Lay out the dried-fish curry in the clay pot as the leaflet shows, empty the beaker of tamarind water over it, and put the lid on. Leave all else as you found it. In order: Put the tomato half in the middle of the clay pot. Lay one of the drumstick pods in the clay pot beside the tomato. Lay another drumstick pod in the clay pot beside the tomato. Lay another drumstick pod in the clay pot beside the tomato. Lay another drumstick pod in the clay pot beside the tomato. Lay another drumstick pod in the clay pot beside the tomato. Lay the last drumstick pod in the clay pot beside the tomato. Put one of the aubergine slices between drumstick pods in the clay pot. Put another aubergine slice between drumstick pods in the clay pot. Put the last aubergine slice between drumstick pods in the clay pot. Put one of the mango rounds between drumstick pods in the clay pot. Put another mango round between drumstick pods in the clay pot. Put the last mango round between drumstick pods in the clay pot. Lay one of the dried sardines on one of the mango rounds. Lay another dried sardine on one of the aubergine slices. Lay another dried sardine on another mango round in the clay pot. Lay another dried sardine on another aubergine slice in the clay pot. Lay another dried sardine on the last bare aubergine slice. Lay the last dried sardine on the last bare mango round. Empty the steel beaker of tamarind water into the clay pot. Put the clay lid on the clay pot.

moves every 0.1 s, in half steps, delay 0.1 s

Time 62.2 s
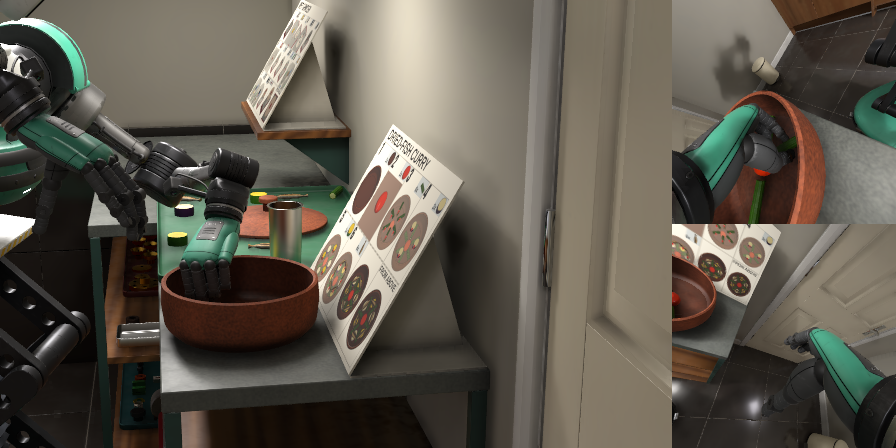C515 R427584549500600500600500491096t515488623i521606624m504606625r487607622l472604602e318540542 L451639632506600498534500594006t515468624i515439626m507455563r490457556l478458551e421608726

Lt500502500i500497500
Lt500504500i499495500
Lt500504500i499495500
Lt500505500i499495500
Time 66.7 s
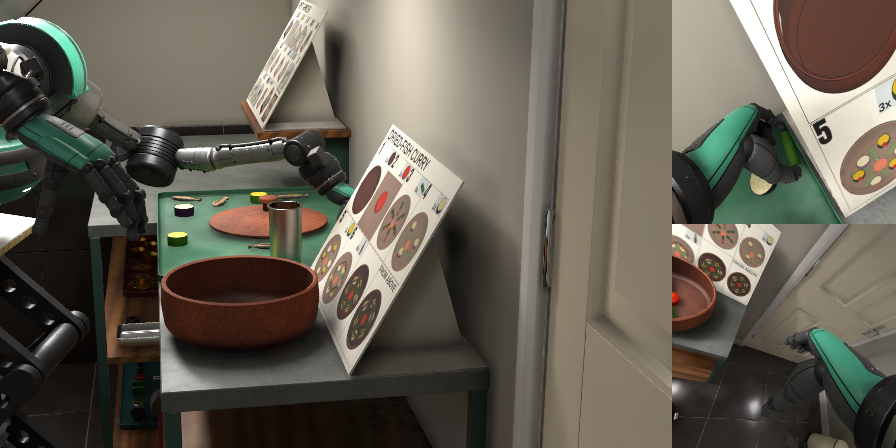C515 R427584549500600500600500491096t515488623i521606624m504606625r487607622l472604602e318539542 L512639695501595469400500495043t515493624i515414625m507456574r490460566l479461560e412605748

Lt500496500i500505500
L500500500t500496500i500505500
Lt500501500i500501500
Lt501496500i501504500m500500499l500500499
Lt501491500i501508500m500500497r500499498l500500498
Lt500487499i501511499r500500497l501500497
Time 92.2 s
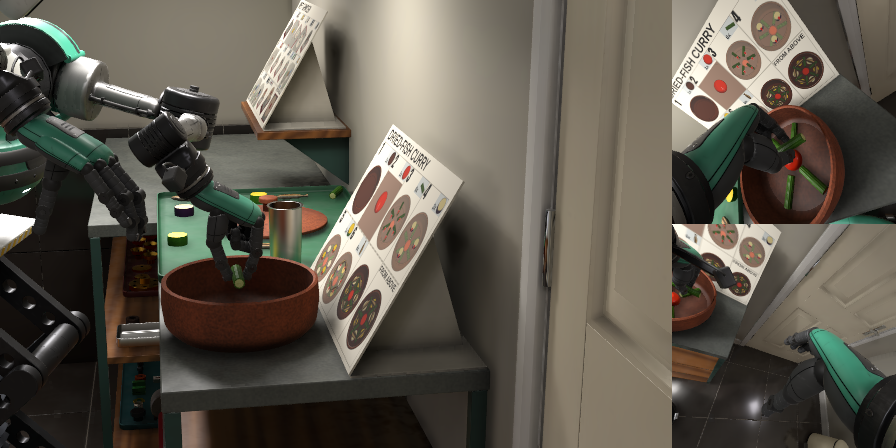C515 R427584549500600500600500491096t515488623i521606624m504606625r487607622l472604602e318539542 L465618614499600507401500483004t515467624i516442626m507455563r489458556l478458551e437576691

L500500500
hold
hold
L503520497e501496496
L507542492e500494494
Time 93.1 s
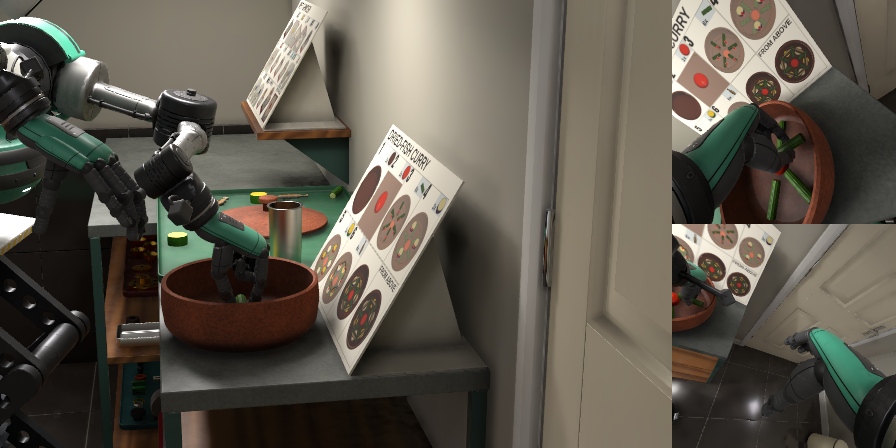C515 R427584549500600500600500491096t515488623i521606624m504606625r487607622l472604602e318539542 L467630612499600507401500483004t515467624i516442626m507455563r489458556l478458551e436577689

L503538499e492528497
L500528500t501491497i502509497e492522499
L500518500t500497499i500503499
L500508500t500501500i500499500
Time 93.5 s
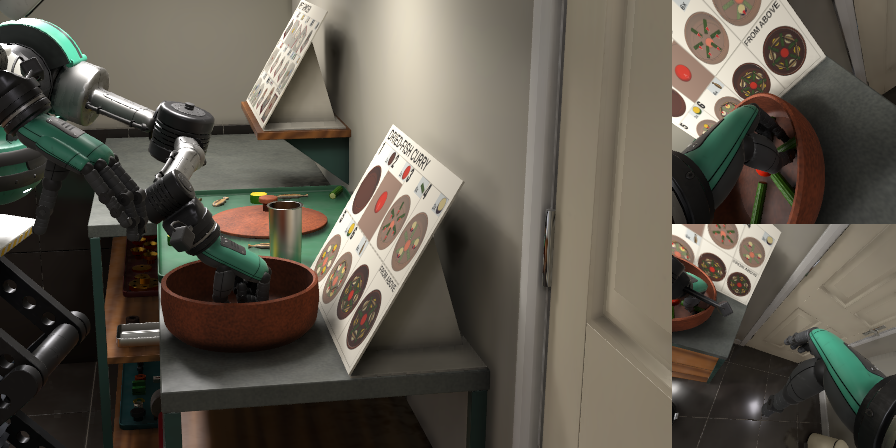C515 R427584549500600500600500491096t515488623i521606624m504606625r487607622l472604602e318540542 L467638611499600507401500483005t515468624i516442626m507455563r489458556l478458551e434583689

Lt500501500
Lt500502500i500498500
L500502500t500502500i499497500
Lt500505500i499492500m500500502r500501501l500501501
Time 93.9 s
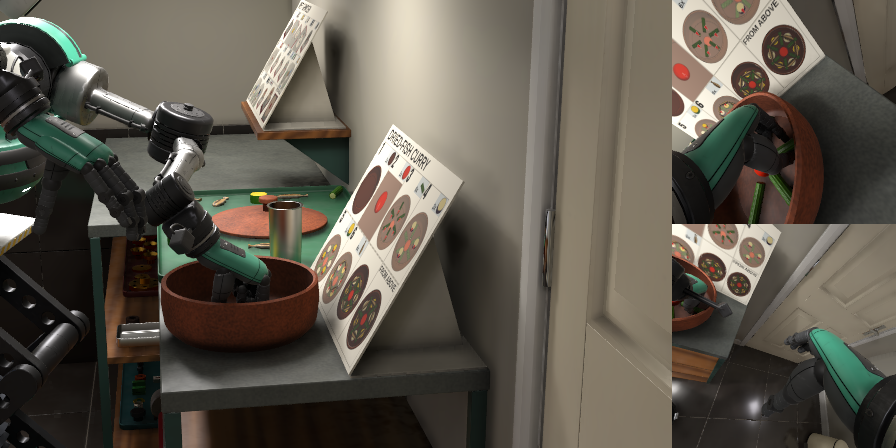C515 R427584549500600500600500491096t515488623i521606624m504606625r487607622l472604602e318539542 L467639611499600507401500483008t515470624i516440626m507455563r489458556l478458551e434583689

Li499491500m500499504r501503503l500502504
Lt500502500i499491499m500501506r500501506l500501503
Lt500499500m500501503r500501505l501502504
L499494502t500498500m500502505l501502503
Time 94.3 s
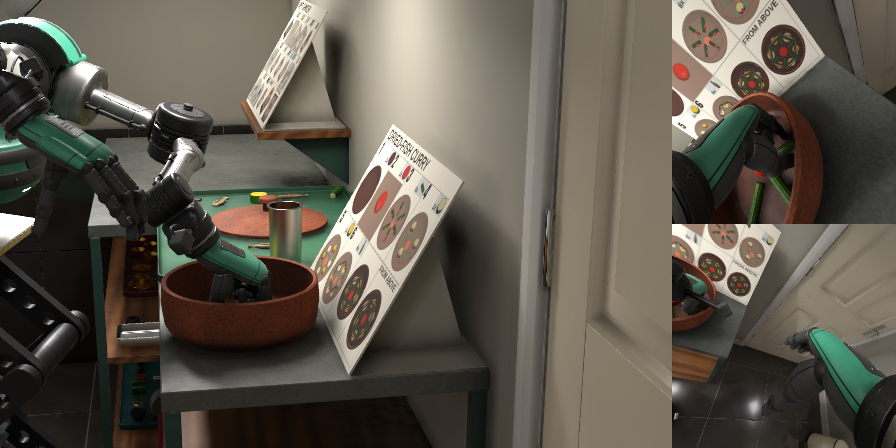C515 R427584549500600500600500491096t515488623i521606624m504606625r487607622l472604602e318539542 L467639611499600507401500483016t515474624i515432625m507455568r490460560l478460555e434583689

L499484502t500495499i500503500m500501505r500500504l501501504
L501466503t500491498i501509499m500500503r500499502l501499501
L501452504t501488497i502513498m500500497r500499498l501499498
L502442518t500498501i500500501m499500502r500500502l500500501
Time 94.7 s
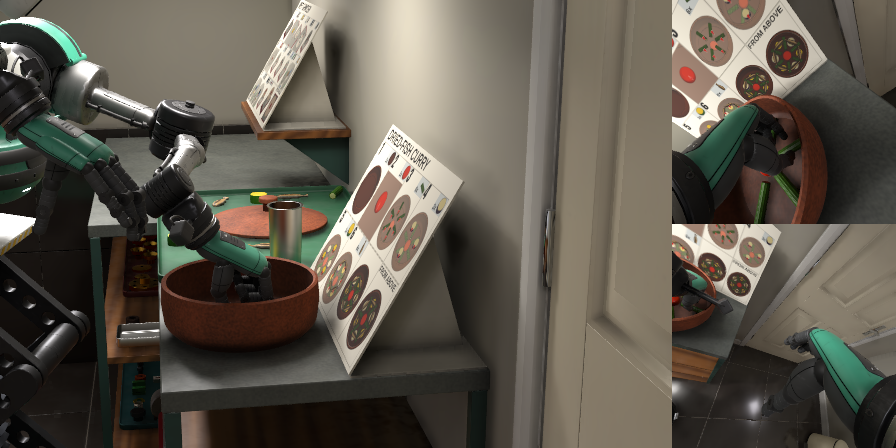C515 R427584549500600500600500491096t515488623i521606624m504606625r487607622l472604602e318539542 L467634612499600507401500483006t515468623i515436624m507457572r490459564l479461558e434582689

L506436538502500501500i500500502e522456535
L510434565506502500500t499502502i499500502l500500503e527444556
L514438589508504501500t500497500i500505500e525450580
L515446611508506503500t500497500i500505500e518466603
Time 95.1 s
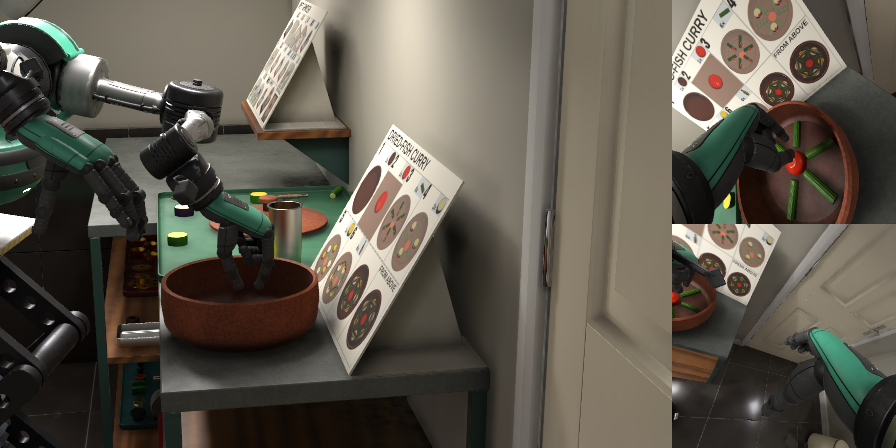C515 R427584549500600501600500491096t515488623i521606624m504606625r487607622l472604602e318539542 L468622621499600509401501484004t515466625i515438626m506457574r490460566l479461559e438574696

L518452627508508503500t500495498i501506498m500500499r500500499l500500499e508474619
L519460637509508503500t500499500i500503500m501500500r500500499l501500500e497474628
L521462642512508502500t500498499i500503499
L521466642512508502500t501495499i501506498m500500498r500500499l500500499
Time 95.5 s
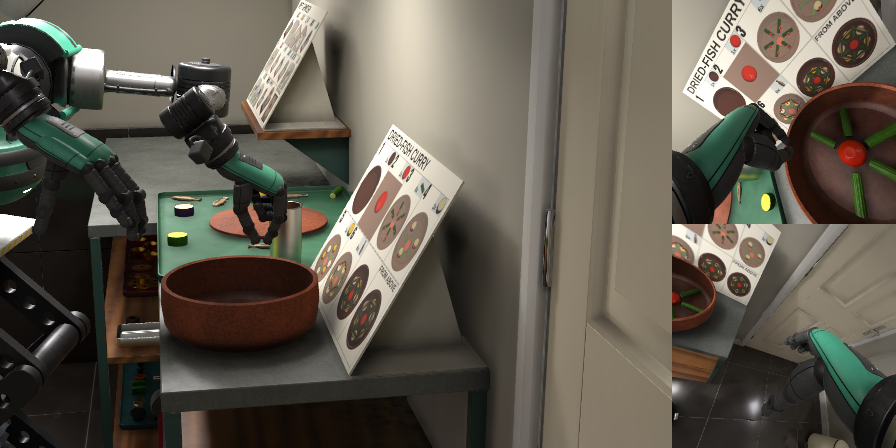C515 R427584549500600501600500491096t515488623i521606624m504606625r487607622l472604602e318540542 L472612647499599514401500489000t515462624i516444625m506457574r490460566l479461559e440568719

L521470642514508503500t500500501i500500501m499500500r500500501l500500501
L519476644514508503500t500501500i500501500r500500501l500500501e449478618
L519478644514510503500t500496499i501505499m500500499r500500499l500500499e440478615
L521480644512510502500t500501500i500499500m500500501r501500500l500500499e430482605
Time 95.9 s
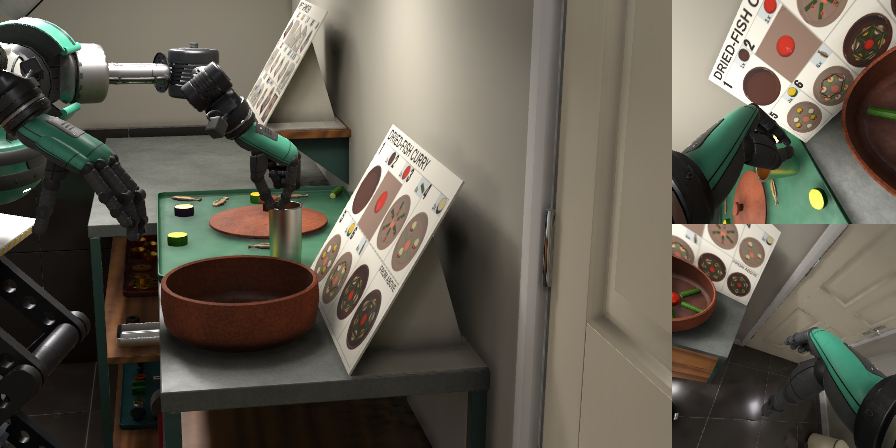C515 R427584549500600500600500491096t515488623i521606624m504606625r487607622l472604602e318539542 L476606676499597522400500495000t515461624i516447625m506457574r490460566l479461560e433564744

L521486642512510502500r500500501l501500500e422490598
L521486642513510500500r500500501l500500501e415496587
L519494642515510501500
L519498644513510500500i500499500
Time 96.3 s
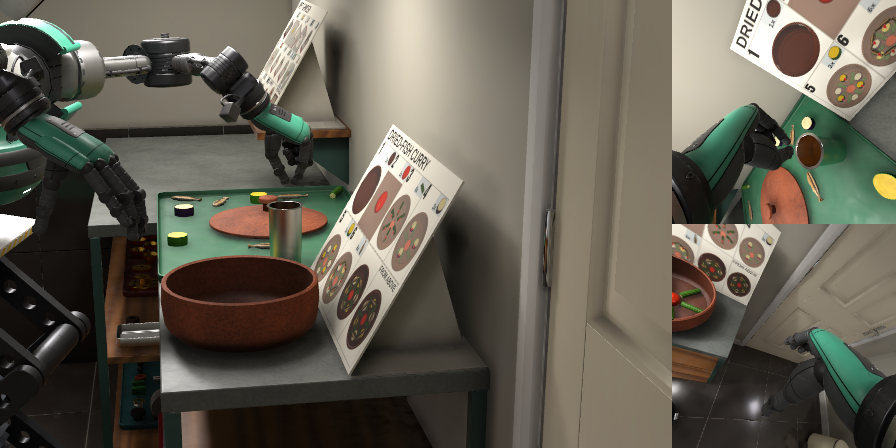C515 R427584549500600500600500491096t515488623i521606624m504606625r487607622l472604602e318540542 L481603709501595532400500504000t515462624i516445626m506457574r490460566l479461560e413562768

L521500644513510500500
L521504644513510498500
L519508642513510498500
L519512642511510498500
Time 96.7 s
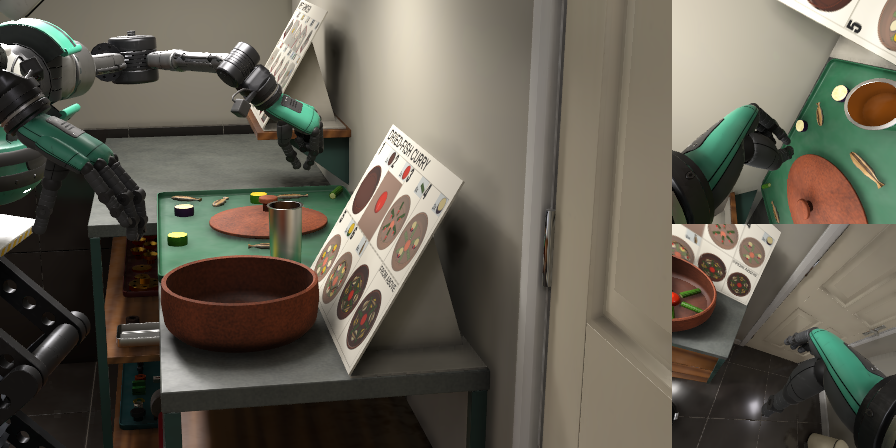C515 R427584549500600500600500491096t515488623i521606624m504606625r487607622l472604602e318540542 L484603735504592539400500510000t515462624i516444625m506457574r490460566l478461560e399562777

L519516642511510498500
L519522642511510498500
L521524642511510498500
L522528641511510498500
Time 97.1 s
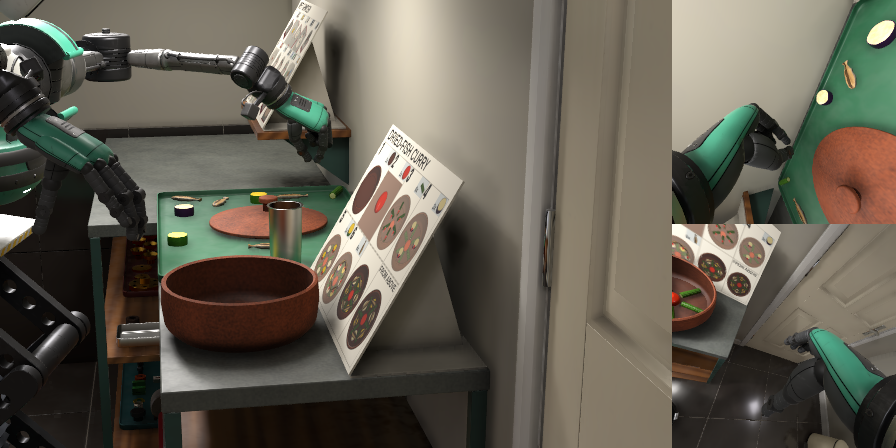C515 R427584549500600500600500491096t515488623i521606624m504606625r487607622l472604602e318540542 L488607765508588546401500517000t515462624i516444625m506457574r490460566l478461560e385561782

L520530640511508498500
L520534640510508497500
L520538640508508496500
L519538635508508496500
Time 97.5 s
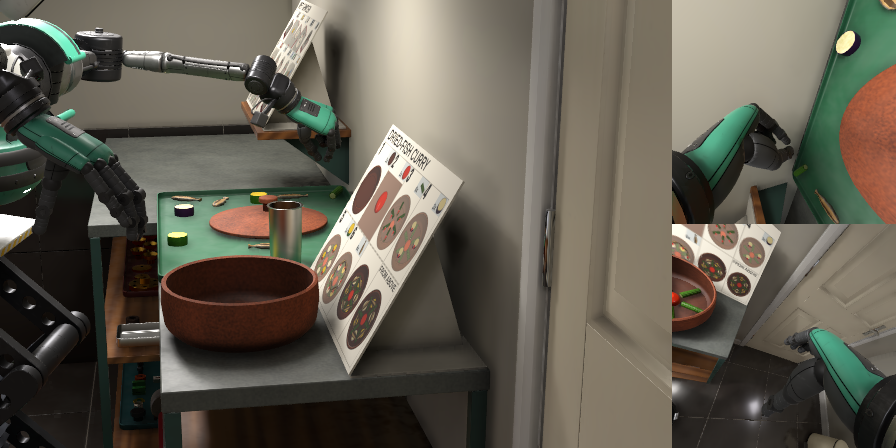C515 R427584549500600500600500491096t515488623i521606624m504606625r487607622l472604602e318540542 L492613794512584552403499523000t515462624i516444625m506457574r490460566l478461560e380561783

L518534627508506496500
L516528607507506498500
L514522583505504498500
L510514550
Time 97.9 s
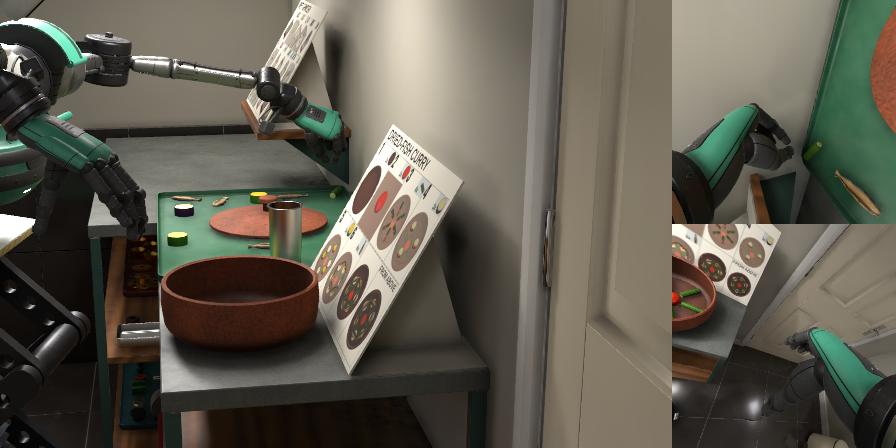C515 R427584550500600500600500491096t515488623i521606624m504606625r487607622l472604602e318540542 L495619819515582556404499527000t515462624i516444625m506457574r490460566l478461560e384563782

L506506521
hold
hold
hold
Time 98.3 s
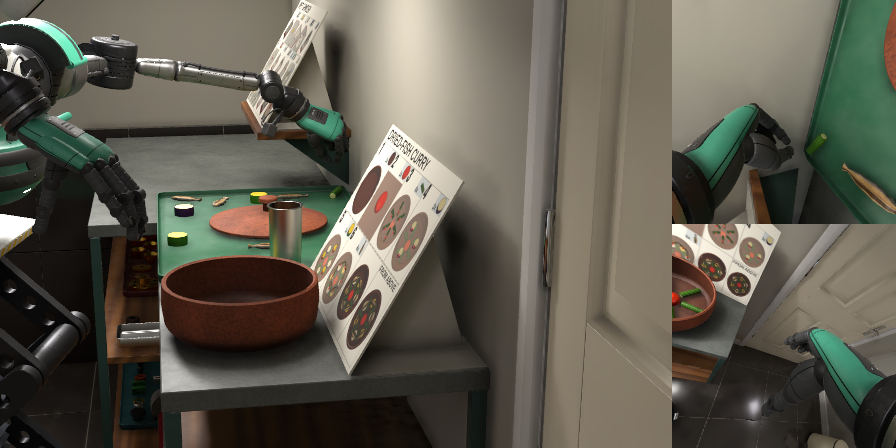C515 R427584549500600500600500491096t515488623i521606624m504606625r487607622l472604602e318540542 L496620823516581556404500527000t515462624i516444625m506457574r490460566l478461560e387564781

hold
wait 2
L504516508
L509532518
L511548523
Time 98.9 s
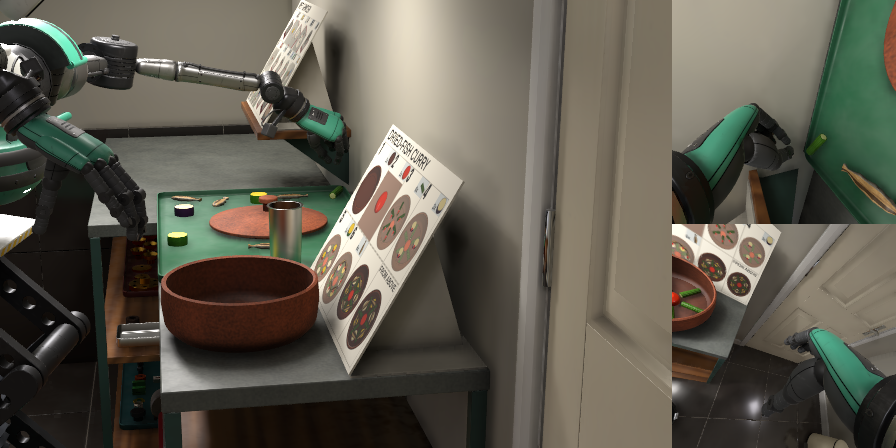C515 R427584549500600500600500491096t515488623i521606624m504606625r487607622l472604602e318540542 L496621824516581556404500527000t515462624i516444625m506457574r490460566l478461560e388564781

L509552522500502500500
L506552515
L502542507
L501532503
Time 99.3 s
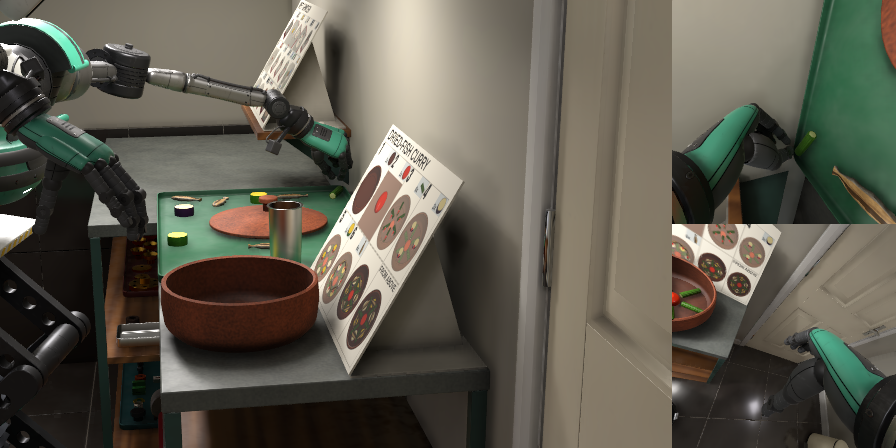C515 R427584550500600500600500491096t515488623i521606624m504606625r487607622l472604602e318540542 L498631828516581556404500528000t515462624i516444625m506457574r490460566l478461560e394568779

L499524502
L500512500
L499504497
L495502490
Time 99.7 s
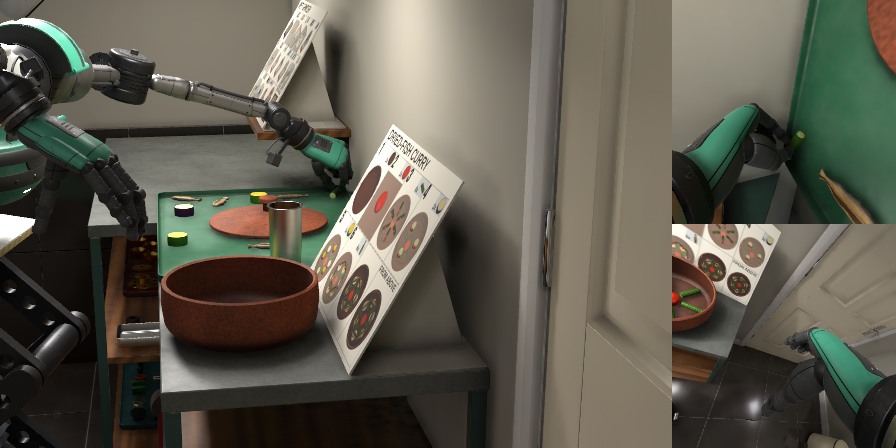C515 R427584549500600500600500491096t515488623i521606624m504606625r487607622l472604602e318540542 L498636828516581556404500528000t515462624i516444626m506457574r490460566l478461560e395570778

L494502481t500500501
L491502470
L490500463
L486500459t501499500
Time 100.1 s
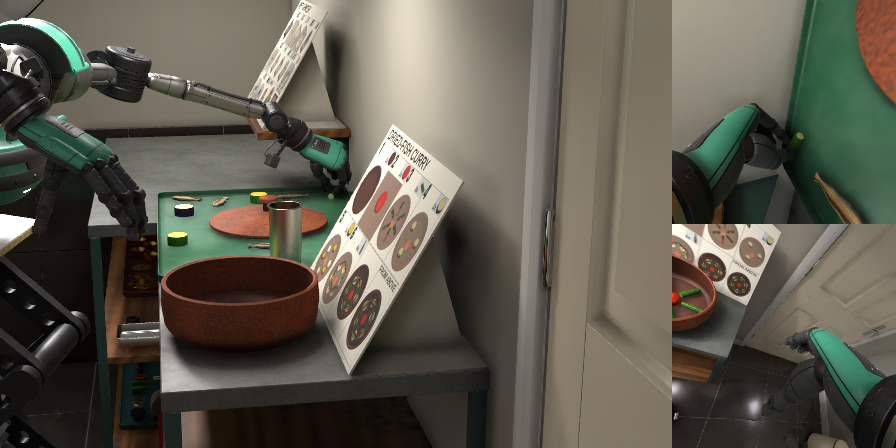C515 R427584549500600500600500491096t515488623i521606624m504606625r487607622l472604602e318540542 L497637825516581557404500528000t514463625i516444626m506457574r490460566l478461560e393569779

L488500462t502498500
L488502466500498500500i499501500
L493500472t502501500i499499500
L495492484t502508499i498493499
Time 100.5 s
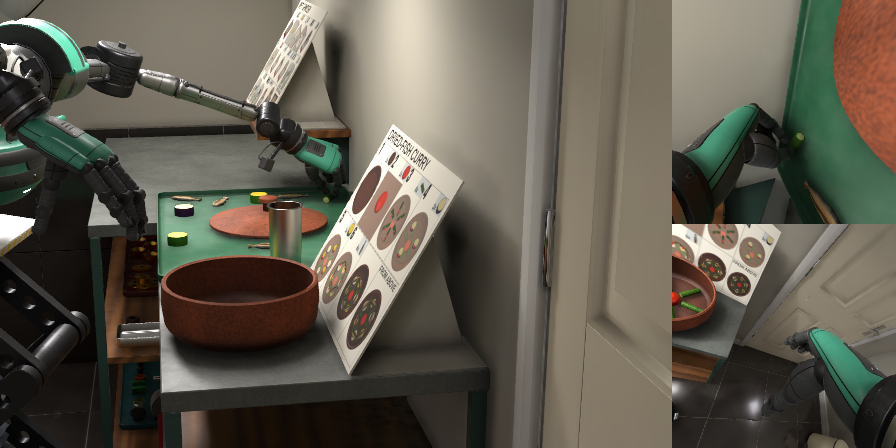C515 R427584549500600500600500491096t515488623i521606624m504606625r487607622l472604602e318540542 L495637817516581557404500528000t514463625i516443626m506457574r490460566l478461560e388567781

L500484494t502515499i498485499
L501472498i499487500
L501466498497500501500t499507500i499493500
L498458499490500503500t499501500i500499500
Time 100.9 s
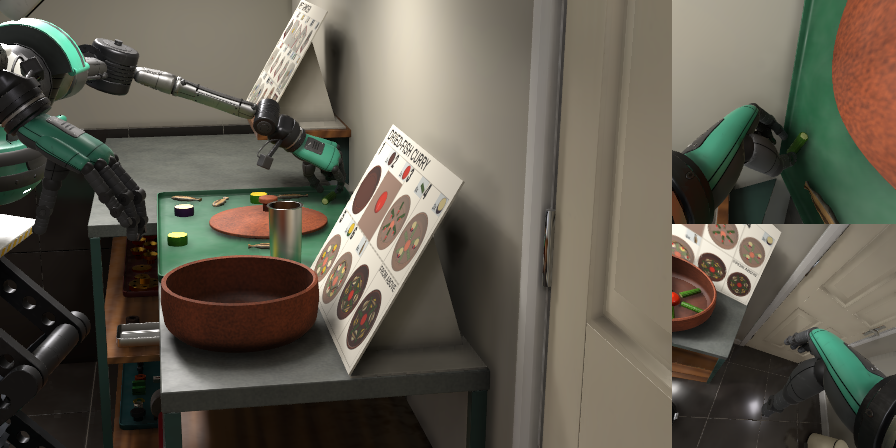C515 R427584550500600500600500491096t515488623i521606624m504606625r487607622l472604602e318540542 L494634815516581557404500527016t516475624i515431625m506457575r490460566l478461560e386566781

L496456499481500506500
L496456499477500507500
L495464496478500507500
L497476497486500504500
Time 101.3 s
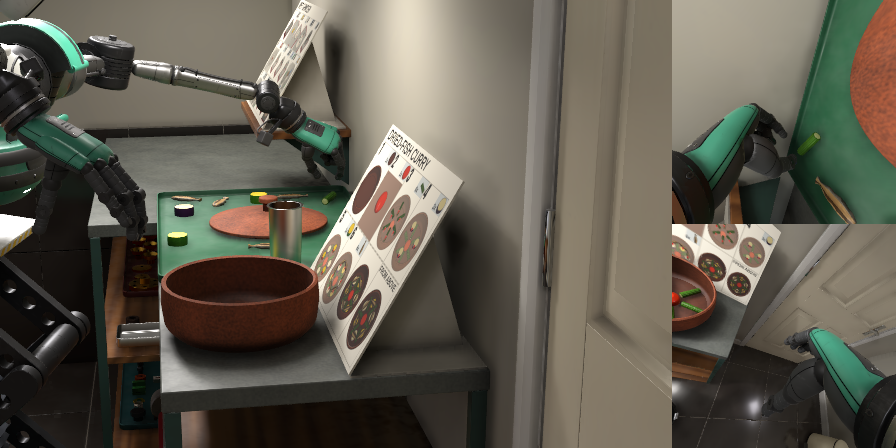C515 R427584549500600500600500491096t515488623i521606624m504606625r487607622l472604602e318540542 L494625814513588546404500527018t515476624i515430625m506457575r490460566l478461560e385564781

hold
hold
hold
hold
L503516503500502500500
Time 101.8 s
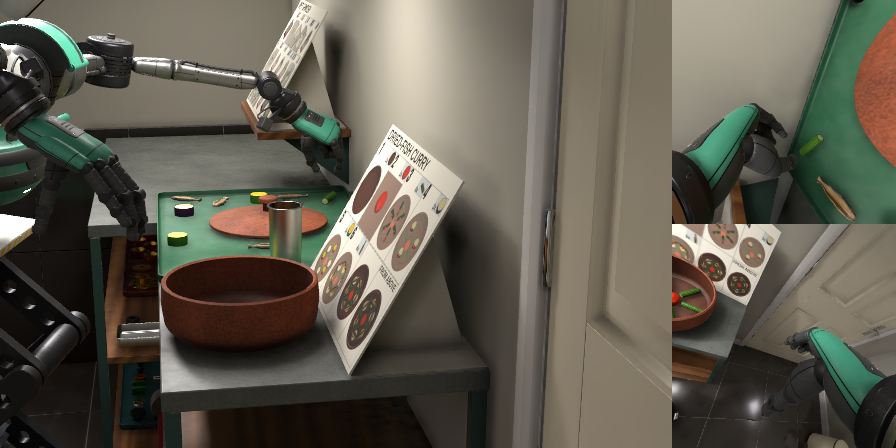C515 R427584549500600500600500491096t515488623i521606624m504606625r487607622l472604602e318540542 L493623814512590542404500527018t515476624i515430625m506457575r490460566l478461560e385564781

L506536508
L507552511500502500500
L505556510500502500500
L502552505
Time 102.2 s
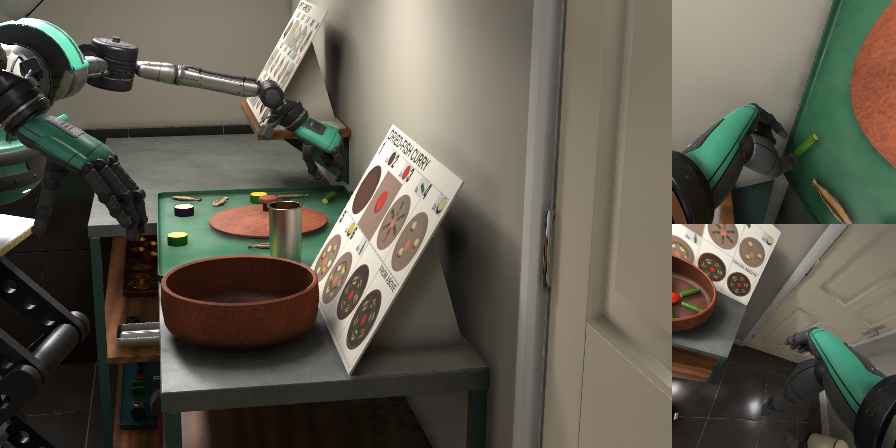C515 R427584549500600500600500491096t515488623i521606624m504606625r487607622l472604602e318540542 L494629815512590542404500528018t515476624i515430625m506457575r490460566l478461560e388565781

L501542504t500497500i500502500
L499532502t500495500i500504500
L500522500i500504500
L499514497t500496500i500504500
